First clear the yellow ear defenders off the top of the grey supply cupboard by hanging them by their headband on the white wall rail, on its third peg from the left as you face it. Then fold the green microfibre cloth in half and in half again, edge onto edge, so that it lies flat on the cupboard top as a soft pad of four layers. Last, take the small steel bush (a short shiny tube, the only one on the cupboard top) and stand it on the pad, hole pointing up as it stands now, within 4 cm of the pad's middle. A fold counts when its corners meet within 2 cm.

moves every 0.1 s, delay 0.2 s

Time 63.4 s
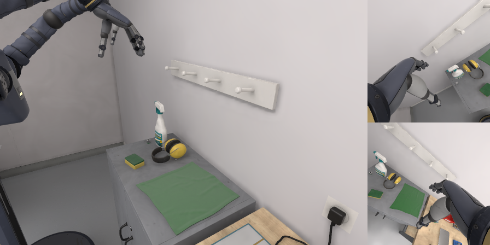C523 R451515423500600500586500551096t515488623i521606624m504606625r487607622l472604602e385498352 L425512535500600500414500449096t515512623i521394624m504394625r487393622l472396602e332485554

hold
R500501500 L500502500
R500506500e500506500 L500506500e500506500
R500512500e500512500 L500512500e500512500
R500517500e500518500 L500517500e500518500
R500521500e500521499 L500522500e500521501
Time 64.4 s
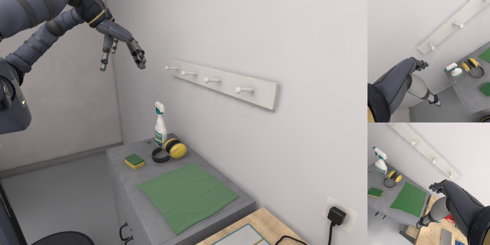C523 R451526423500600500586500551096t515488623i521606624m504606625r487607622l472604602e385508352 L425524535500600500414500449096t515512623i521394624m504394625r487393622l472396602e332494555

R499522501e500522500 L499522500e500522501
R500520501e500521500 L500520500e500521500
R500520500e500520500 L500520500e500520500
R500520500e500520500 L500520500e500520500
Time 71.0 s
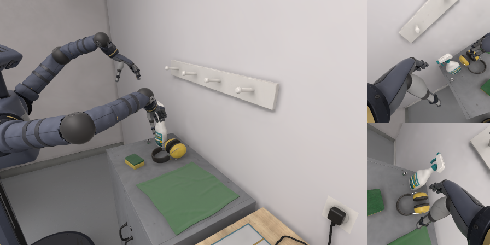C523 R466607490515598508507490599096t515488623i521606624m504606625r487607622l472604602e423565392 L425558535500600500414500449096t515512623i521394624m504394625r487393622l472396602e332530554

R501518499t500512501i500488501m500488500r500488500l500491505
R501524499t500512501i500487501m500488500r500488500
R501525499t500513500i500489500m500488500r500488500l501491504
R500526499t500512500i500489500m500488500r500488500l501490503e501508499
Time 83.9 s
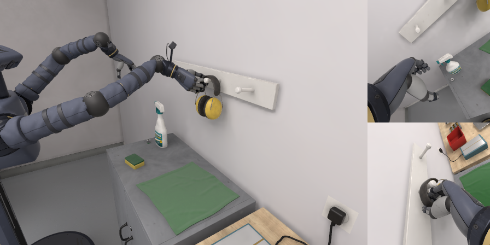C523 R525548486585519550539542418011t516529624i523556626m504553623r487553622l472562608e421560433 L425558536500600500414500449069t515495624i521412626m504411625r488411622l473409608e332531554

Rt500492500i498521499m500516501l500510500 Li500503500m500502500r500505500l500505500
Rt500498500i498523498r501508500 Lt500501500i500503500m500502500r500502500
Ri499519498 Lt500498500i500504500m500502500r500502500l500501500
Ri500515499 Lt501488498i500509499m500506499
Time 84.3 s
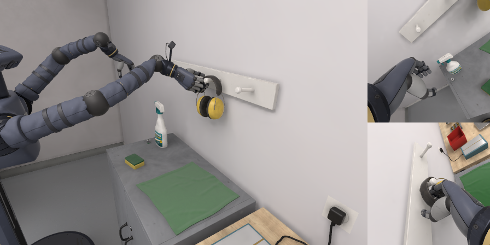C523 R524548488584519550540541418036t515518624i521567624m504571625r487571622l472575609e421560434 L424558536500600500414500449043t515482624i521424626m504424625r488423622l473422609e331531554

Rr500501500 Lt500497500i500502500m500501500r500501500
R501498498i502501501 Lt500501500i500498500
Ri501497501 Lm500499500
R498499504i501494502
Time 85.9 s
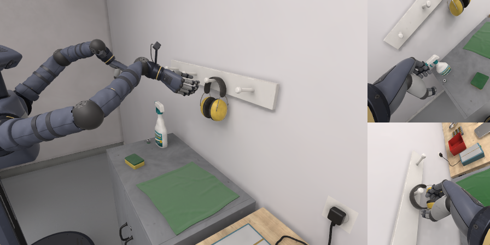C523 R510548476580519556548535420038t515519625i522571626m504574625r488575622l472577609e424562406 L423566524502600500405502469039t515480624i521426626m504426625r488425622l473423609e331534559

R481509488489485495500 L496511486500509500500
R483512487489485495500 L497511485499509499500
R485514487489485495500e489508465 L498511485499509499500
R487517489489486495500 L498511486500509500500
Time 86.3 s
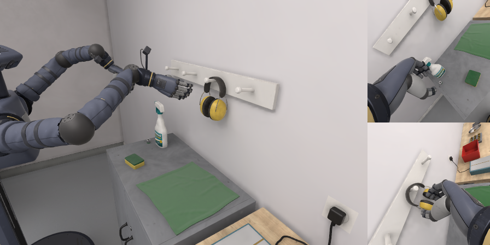C523 R501551471569525568566517427040t515519625i521574626m504574625r488575622l472577609e422566389 L422571518502600500401502483039t515480624i521426626m504426625r488425622l473423609e331536560

R489519491489486496500 L497511486500509500500
R491521492489485496500 L497511486500509499500
R493521492489485495500 L498512486499509499500
R495522493489486495500 L498512486499509499500
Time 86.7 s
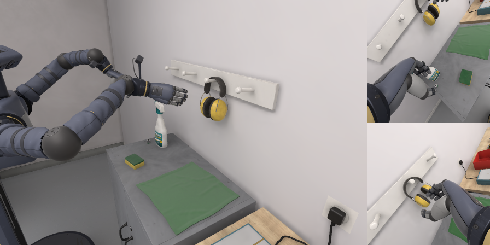C523 R495559466555532577581501441040t515519625i521574626m504574625r488575622l472577609e417570376 L421575512503600499400503496039t515480624i521426626m504426625r488425622l473423609e333539562

R496523494489486495500 L498512486500509500500e503504501
R496524495489485495500 L497512486500509500500
R496523495489485495500 L497512486500509499500
R496522495489486495500 L497513487500509499500
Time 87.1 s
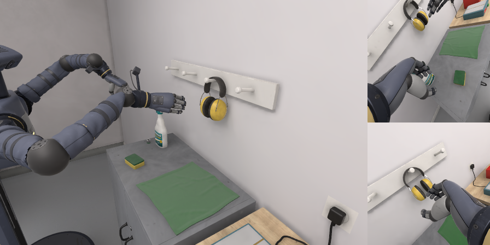C523 R492568464541542581591487461040t515519625i521574626m504574625r488575622l472577609e413575367 L420581506504600498401504510039t515480624i521426626m504426625r488425622l473423609e334542563

R496523495489486495500 L498513488500509499500
R496523495489485495500 L498513488499509499500
R497522495488485495500 L498514487499509500500
R496522495488486495500 L498514488500509500500
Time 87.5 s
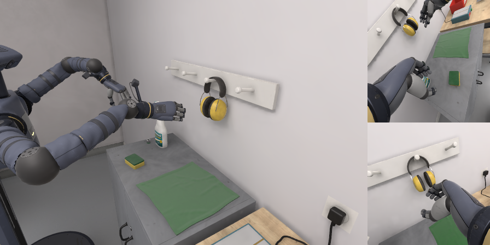C523 R490579462527552581596475484040t515519625i521574626m504574625r488575622l472577609e409577361 L419586500505600498403505523039t515480624i521426626m504426625r488425622l473423609e336545564

R496522495489486495500 L498514488500509499500
R496523495489486495500 L497513488500509499500
R496523496489485495500 L497514488500509499500
R496522496489485495500e501499502 L498514488500509499500
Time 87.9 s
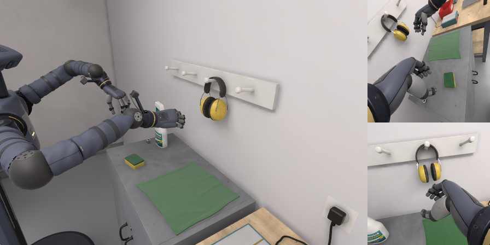C523 R488589459515564575594468509040t515519625i521574626m504574625r488575622l472577609e407578359 L419592495505600497407506536039t515480624i521426626m504426625r488425622l473423609e339549564

R496522497489486495500 L498515489500509500500e506509499
R495522497488486495500 L498515489499509500500e506510500
R495524497488485495500 L498515490499509499500e506510500
R496524498489485495500 L498516490500510499500
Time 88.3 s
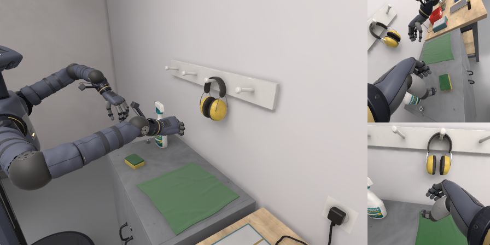C523 R486599457505575566587464534040t515519625i521574626m504574625r488575622l472577609e408578359 L418598490506600496413507548039t515480624i521426626m504426625r488425622l473423609e341554564

R496523498489485494500 L498516491500509499500
R497523498489485495500 L499516491500509500500
R497523499489485495500 L498516491500509500500
R498524500489486495500 L499516492500508499500
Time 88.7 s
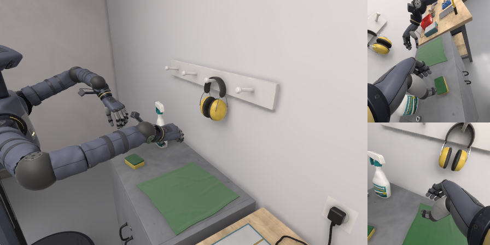C523 R484609456498585553575466557040t515519625i521574626m504574625r488575622l472577609e409581361 L417605485506600495420508559039t515480624i521426626m504426625r488425622l473423609e344559564

R498525500488486495500 L499517493499507499500
R498524501489485495500 L498518494
R499524501489485495500 L498518495500502500500
R500524501489486495500 L499518495e504504497
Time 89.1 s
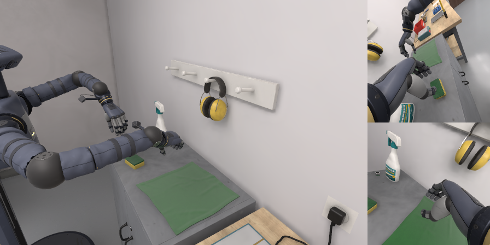C523 R483620455494592538558472577040t515519625i521574626m504574625r488575622l472577609e413583366 L417612482506600494428509569039t515480624i521426626m504426625r488425622l473423609e346565564

R499524501489486495500 L499518495
R499524502489486495500 L499518497
R499524502489486495500 L499518498
R500523502489487495500 L500516499
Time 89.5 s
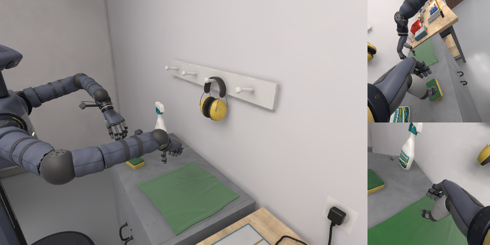C523 R482631454495598522538482591040t515519625i521574626m504574625r488575622l472577609e417585372 L416619480506600494429509570039t515480624i521426626m504426625r488425622l473423609e348568563

R500521502491489495500 L500515500
R499520501494493497500 L500515500
R499518500497497499500 L500514500
R500511500 L500509500
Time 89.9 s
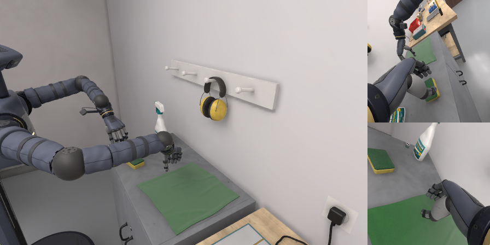C523 R483641455500600506519494598040t515519625i521574626m504574625r488575622l472577609e420587378 L416627479506600494429509570039t515480624i521426626m504426625r488425622l473423609e349571563

R500504500
hold
hold
hold
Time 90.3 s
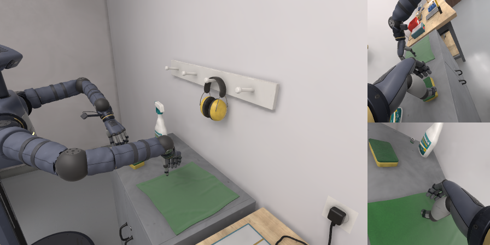C523 R483646455500600503516497599040t515519625i521574626m504574625r488575622l472577609e420589380 L416631479506600494429509570039t515480624i521426626m504426625r488425622l473423609e349574563

hold
R500506501500499500500
R500512502e503502505
R500517503500499500500 Le500497499
R501518502500499500500
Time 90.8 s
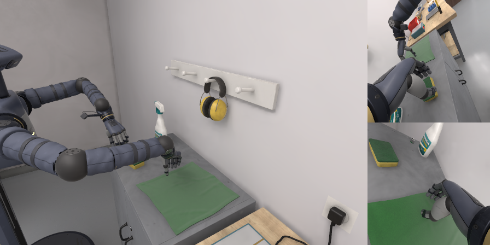C523 R482647455500600504516496599040t515519625i521574626m504574625r488575622l472577609e421589380 L416631479506600494429509570039t515480624i521426626m504426625r488425622l473423609e349574563

R500519501500498500500
R500516501
R500512501
R500508500
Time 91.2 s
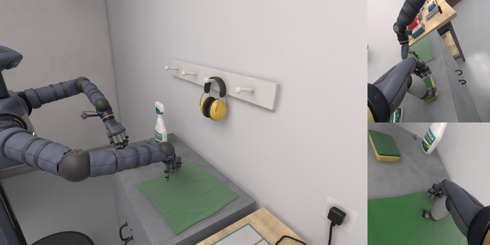C523 R483654455500600503514497599040t515519625i521574626m504574625r488575622l472577609e421592382 L416631479506600494429509570039t515480624i521426626m504426625r488425622l473423609e349573563

R500505500
R500506500 L500500500
hold
hold
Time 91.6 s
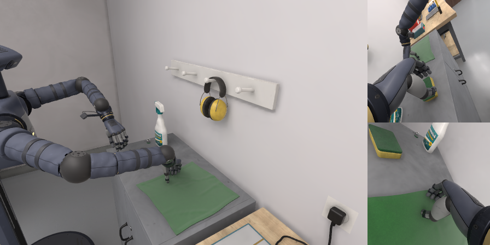C523 R483657456500600504514496599040t515519624i521574626m504574625r488575622l472577609e421593383 L416631479506600494429509570039t515480624i521426626m504426625r488425622l473423609e349573563

R499506501
R496505503
R492504507
R487504512
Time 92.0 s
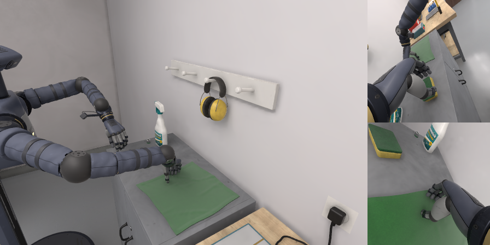C523 R483657456501600503514497599041t514518624i521574626m504574625r488575622l472577609e421593383 L416631479506600494429509570039t515480624i521426626m504426625r488425622l473423609e349573563

R483504516t502502500
R480504518t503502500
R480504519
R480504518t504502500
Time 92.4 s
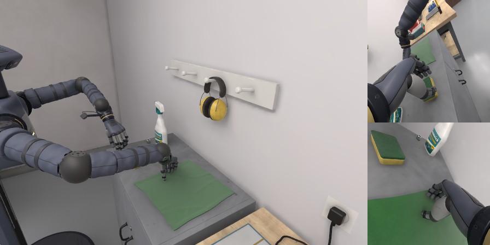C523 R477657461501600503514497599041t513518624i521574626m504574625r488575622l472577609e421592382 L416631479506600494429509570039t515480624i521426626m504426625r488425622l473423609e349573563

R481503517
R484503514i500501499
R489504511
R493504506
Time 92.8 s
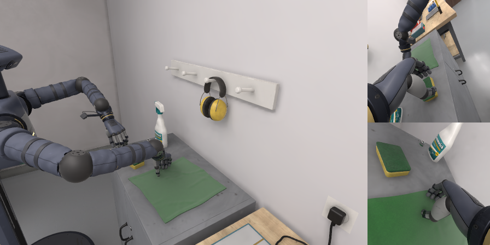C523 R470657468501600503514497599040t515519624i521574626m504574625r488575622l472577609e421592382 L416631479506600494429509570039t515480624i521426626m504426625r488425622l473423609e349573563

hold
Rt503501500i500500501
hold
R499502500 L501501500
R499493499501498500500 L503502498
R500481498501496500500i500499500 L507504495
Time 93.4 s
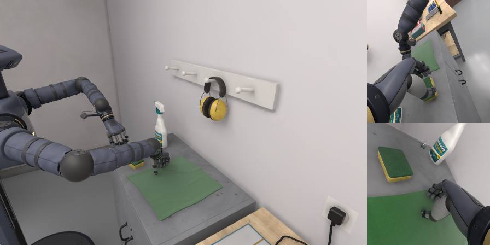C523 R468657471501600503513497599040t515520624i521575625m504574625r488575622l472577609e421592383 L416631479506600494429509570039t515480624i521426626m504426625r488425622l473423609e349573563

R502471489501495500500t500500501 L510505491
R504469478501494500500t498499500e495489486 L511506489
R507478464501492500500e493492483 L512507488
R509488454501492501500 L513508487
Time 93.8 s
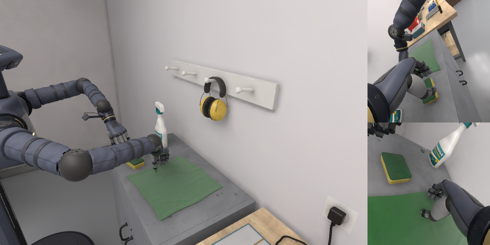C523 R468650469500600504509496600039t517520624i521574626m504574625r488575622l472577609e421590381 L419632477506600494429508570039t515480624i521426626m504426625r488425622l473423609e351574560

R510496449501492501500 L515508486
R510500448501491501500 L514509486
R510500449501491500500 L514508486
R509499449500491500500 L513508487
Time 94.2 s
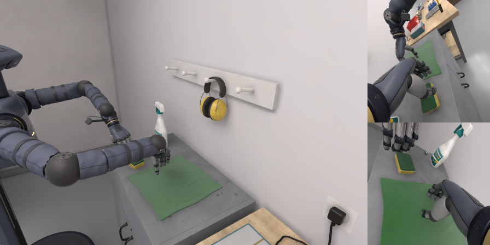C523 R471644451500600506497494600040t516519624i521574626m504574625r488575622l472577609e417588372 L424635472506600494429508570039t515480624i521426626m504426625r488425622l473423609e356577554

R509499450500492500500e496498493 L513509487
R510499449500492501500e497497497 L512509486
R510499449501491501500e501499502 L512509485e508518484
R510499450501491500500 L511509485e507524484
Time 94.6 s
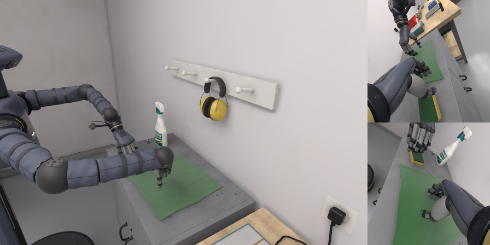C523 R475644429499600507484493599040t516519624i521574626m504574625r488575622l472577609e414589368 L430639466506600494429508570039t515480624i521426626m504426625r488425622l473423609e361580547

R509501455500492500500 L510509487500499500500e506524484
R507502462500493500500 L508508489e505520485
R502506476500495500500 L505507491e503516489
R498509489499496500500 L504505493e502514491
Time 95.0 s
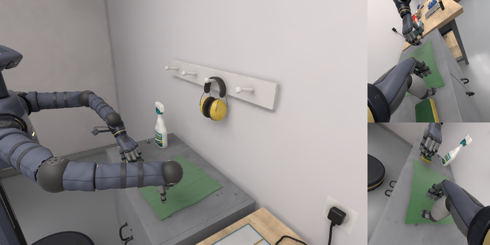C523 R480643408498600509472491596040t516519624i521574626m504574625r488575622l472577609e415589369 L435643459506600494429508570039t515480624i521426626m504426625r488425622l473423609e364589540

R497507497 Le501506496
hold
hold
hold
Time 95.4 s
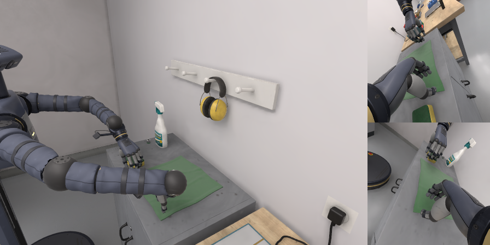C523 R480646401497600509467491594040t516519624i521574626m504574625r488575622l472577609e416590372 L437645456506600494429508569039t515480624i521426626m504426625r488425622l473423609e365594536

R499505500 L499506500
R499511499 L499513499
R498516498 L499518500
R498517499 L499518500
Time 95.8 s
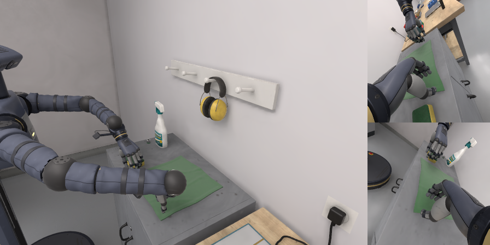C523 R480647401497600508467491594040t516519624i521574626m504574625r488575622l472577609e416591372 L437646457506600494429508570039t515480624i521426626m504426625r488425622l473423609e365594537

R498516499 L498517501
R499513500 L498515500e497515499
R499510500 L499512500e497516498
R500507500 L500508500e497512499
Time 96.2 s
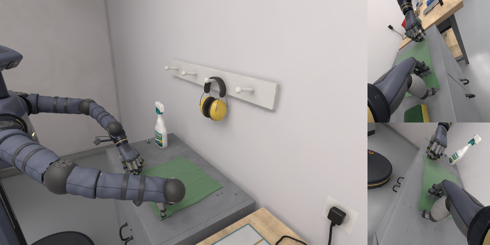C523 R479654401497600508467491594040t516519624i521574626m504574625r488575622l472577609e416594372 L436653456506600494429508570039t515480624i521426626m504426625r488425622l473423609e364599536

R500504500 L500504500
R500502500 L500503500
Rt499500500 Lt500501500
hold
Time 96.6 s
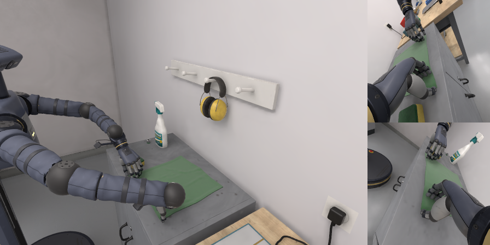C523 R479657401497600508467491594040t516519624i521574626m504574625r488575622l472577609e416595373 L436657456506600494429509569039t515480624i521426626m504426625r488425622l473423609e363604535

hold
R500502500
R500503500t499500501 L500503501
Lt500501501
hold
L501503500t500502501
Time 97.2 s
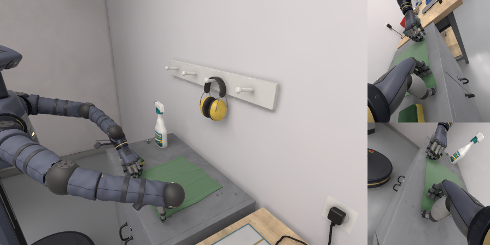C523 R479657401497600508467491594040t515519624i521574626m504574625r488575622l472577609e416595373 L436657456506600494429508570039t515480624i521426626m504426625r488425622l473423609e363604535

L501504500
Lt500503500
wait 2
R500503501t500506500i500495500m500495500r500495500l500494500 L501504500t500496500i500505500m500504500r500505500l500504500
R500504502 L502504499
R500504504t500507500i500494500m500495500r500495500l500494500 L503504498i500506500m500504500r500505500l500504500
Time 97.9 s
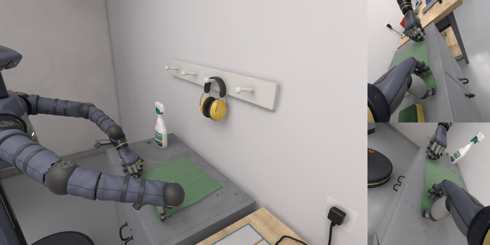C523 R479657401498600508467492594039t515520625i521574626m504574625r488575622l472577609e416595373 L436657456506600494429508570039t515480624i521426626m504426625r488425622l473423609e363604535

R499503505t500508499i500494500m500495500r500495500l500494500 L503504498t500495500i500506500m500504500r500505500l500505500
R499503504i500494500m500495500r500495500l500495500 L503504498t500495500i500506500m500504500r500505500
R500503503t500507499i500494500m500495500r500495500l500495500 L504504497i500506500m500504501r500505500l500505500
R500503504i500494500m500495500r500495500l500495500 L504503497t500494500i500506500m500504501r500505500l500505500
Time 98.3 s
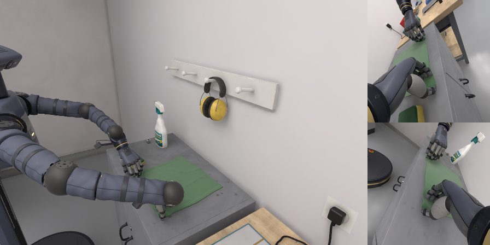C523 R478657402498600508467492594026t514525625i521566626m504567625r488568622l472568609e416595372 L437657456506600494429508569031t515479625i521434626m504432625r488432622l473429609e364604534

R499503504t501504500i500494500m500495500r500495500l500495500 L503503497t500494500i500506500m500505500r500505500l500505500
R499503503t500504500i500494500m500495500r500495500l500495500 L503503497t500494500i500506500m500506500r500505500l500505500
R499504504t501505500i500493500m500495500r500495500l500495500 L503504498t500494500i500507500m500506500r500505500l500505500
R499504504t500505500i500493499m500495500r500495500l500495500 L503504498t500494500i500507500m500505500r500505500l500505500
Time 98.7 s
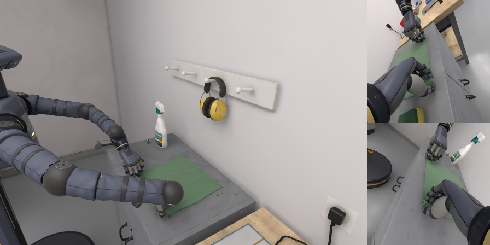C523 R478657403497600508467491594016t515529624i521559626m504561625r488561622l472562609e416595372 L438657455506600494429508570019t515473625i521441626m504437626r488439622l472435609e364604533

R500504503t500505500i500493499m500495500r500495500l500495500 L503504498t500493499i500507499m500506499r500505500l500505500
R500504503t500506500i500493499m500495500r500495500l500495500 L504504497t500493499i500508498m500506499r500505500l500506500
R500504504t500507500m500495500r500495500l500495500 L504504497t500493500m500505500r500505500l500506500
Rt500508499m500495500r500495500l500495500 Lm500505500r500506500l500506500
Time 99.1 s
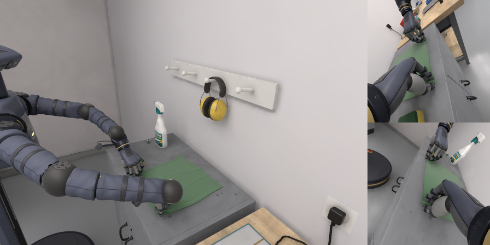C523 R477657404498600508467491594006t515532625i521553626m504555625r488555622l472556609e415595371 L439657454506600494429508569007t515468625i521448626m504444625r488445622l472441609e365604531

R500505502500499501500t500511499m500494500r500495500l501495500 L502504499t501498499m500505500r500506500l500506500
R500504502t501510498m500498499r500496500 Lm500506500
Rt501515496i499493498m500497498 Lt501492498i499502499m500501499l501503500
Rt502520494i499490496m500496497 Lt502486497i499503498m500501498
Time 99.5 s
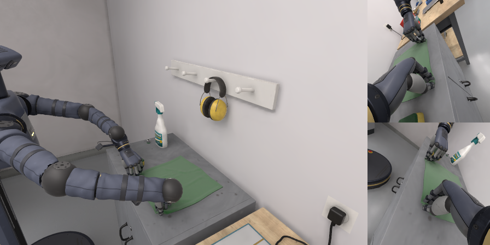C523 R477657405497600508466491594003t514533626i521551626m504550627r488549622l472550609e415595371 L440657453506600494429509569003t514468625i521450625m504449626r487452622l472449610e365604530

Rt502520494 Lt502482496i499505498m500501498
Rm501495498 L501503501t502483495i499507497
hold
Ri498492497
hold
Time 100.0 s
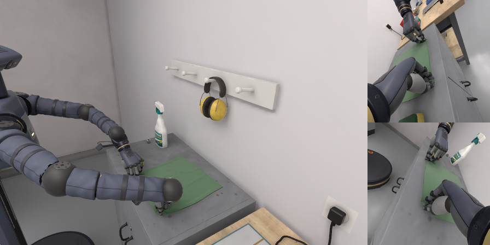C523 R477657405497600508466491594001t514534626i522548625m504551626r488547622l473549609e415595371 L440657453506600494429509570001t514465625i521448626m504448625r487453622l473451610e365604530

hold
R498496498 L498495499
R495487496 L495486497
R491475493 L491475494
R487467491 L487467492
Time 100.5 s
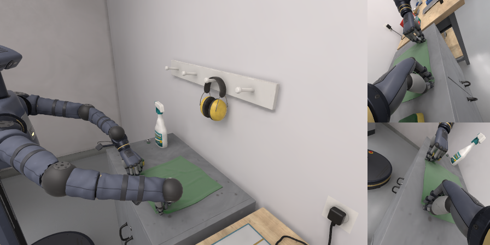C523 R477656405497600508466491594001t514534626i521549625m504551626r488547622l473549609e415594370 L439657453506600494429508569001t514464625i520448626m504448625r487453622l473451610e365604530

R483463488 L483463490
R481464486 L480464488e502478505
R479466484500501500500 L479467486e502478503
R477469483 L477469485e502480501
